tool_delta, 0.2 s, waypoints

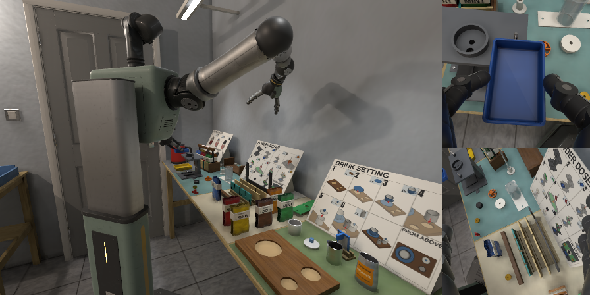R 211 -8 1094, -24 68 70, 97 23 11, 126, tips 0 -75 145, 23 74 147, 0 74 147, -23 74 147. L -278 272 1389, 68 65 35, 45 1 -89, 52, tips 0 36 145, 23 -84 143, 0 -34 146, -23 -77 145. Base. Camera 1296, 0 19 98, 100 1 0

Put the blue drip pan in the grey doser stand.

R500500500500500500500 L455458501499500500486t500483496i500495497m500525493 B500500500
